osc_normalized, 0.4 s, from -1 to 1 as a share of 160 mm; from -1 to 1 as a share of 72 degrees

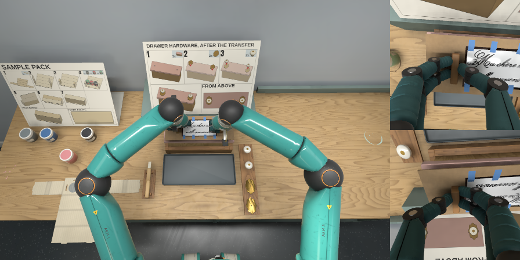R 618 -23 169, 25 1 -97, -1 100 0, 6, tips 0 -11 145, 12 12 146, -12 12 146. L 629 148 167, 25 0 -97, 2 -100 0, 6, tips 0 12 144, 12 -11 146, -12 -12 146. Base. Camera 248 78 956, 42 0 -91, 0 -100 0

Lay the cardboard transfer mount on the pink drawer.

[0.026, 0.002, -0.026, 0.000, 0.000, 0.000, 1.00, 0.000, 0.000, 0.000, 0.000, 0.000, 0.000, 0.000, 0.000, 0.000, 0.014, 0.003, -0.025, 0.000, 0.000, 0.003, 1.00, 0.000, 0.009, 0.006, 0.000, -0.006, 0.003, 0.000, -0.006, 0.003, 0.000, 0.000, 0.000]
